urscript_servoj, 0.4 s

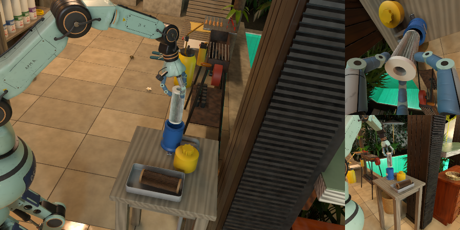R joints -21 31 71 -16 56 -78, 613 187 299, 30 -7 -95, -25 96 -15, 52, tips 0 -35 146, 30 17 146, -29 17 146. Torso joints 254. Camera 344 -848 953, 20 79 -59, 98 -15 12
servoj([-0.3683, 0.5416, 1.2385, -0.2814, 0.9700, -1.3574])
rq_move(161)
set_thumb([0.000, -0.035, 0.146])
set_index([0.030, 0.017, 0.146])
set_middle([-0.029, 0.017, 0.146])
set_torso([0.254])

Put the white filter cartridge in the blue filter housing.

servoj([-0.3732, 0.5675, 1.2047, -0.2787, 0.9742, -1.3698])
rq_move(188)
set_thumb([0.000, -0.018, 0.141])
set_index([0.009, 0.005, 0.137])
set_middle([-0.008, 0.004, 0.137])
